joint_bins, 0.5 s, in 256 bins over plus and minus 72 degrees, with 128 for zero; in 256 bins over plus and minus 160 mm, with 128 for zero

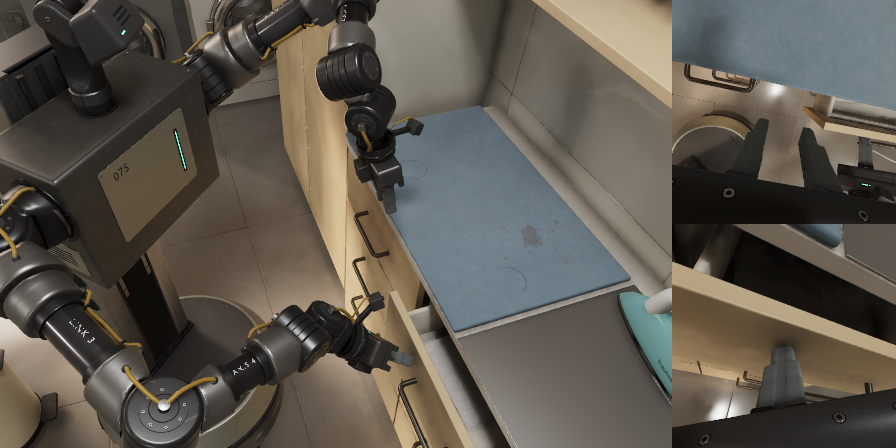R joints 79 19 -98 94 -32 -40 -112, 652 4 788, 66 41 -63, 75 -39 54, 0. L joints 130 24 -118 113 -70 19 39, 515 202 976, 18 6 -98, 70 -71 9, 33. Torso joints 604. Camera 764 -510 1715, -31 61 -73, 89 45 0

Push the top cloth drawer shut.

128 117 129 108 129 136 124 0 128 128 128 128 128 128 128 75 128
